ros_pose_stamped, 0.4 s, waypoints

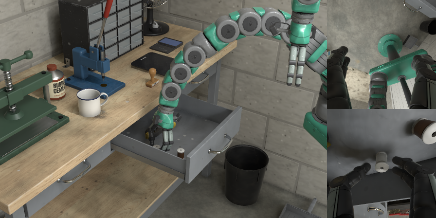R 740 -337 44, 24 9 -97, -36 93 0, 42, tips 0 -30 145, 12 29 146, -12 29 146. L 436 -3 488, 0 0 -100, -48 -88 0, 126, tips 0 75 145, 12 -74 147, -12 -74 147. Camera 1167 1024 1067, -27 -81 -52, -95 30 2
right_pose: {position: {x: 0.7398, y: -0.3370, z: 0.0440}, orientation: {x: -0.181, y: 0.975, z: 0.024, w: 0.127}}
right_gripper: {position: 0.0425}
right_thumb: {thumb_x: 0.0000, thumb_y: -0.0304, thumb_z: 0.1454}
right_index: {index_x: 0.0115, index_y: 0.0292, index_z: 0.1464}
right_middle: {middle_x: -0.0115, middle_y: 0.0292, middle_z: 0.1464}
left_pose: {position: {x: 0.4363, y: -0.0032, z: 0.4875}, orientation: {x: -0.969, y: 0.248, z: -0.001, w: 0.000}}
left_gripper: {position: 0.1261}
left_thumb: {thumb_x: 0.0000, thumb_y: 0.0752, thumb_z: 0.1454}
left_index: {index_x: 0.0115, index_y: -0.0741, index_z: 0.1465}
left_middle: {middle_x: -0.0115, middle_y: -0.0741, middle_z: 0.1465}

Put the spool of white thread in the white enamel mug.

right_pose: {position: {x: 0.7426, y: -0.3365, z: 0.0357}, orientation: {x: -0.181, y: 0.975, z: 0.020, w: 0.127}}
right_gripper: {position: 0.0391}
right_thumb: {thumb_x: 0.0000, thumb_y: -0.0274, thumb_z: 0.1454}
right_index: {index_x: 0.0115, index_y: 0.0272, index_z: 0.1464}
right_middle: {middle_x: -0.0115, middle_y: 0.0272, middle_z: 0.1464}
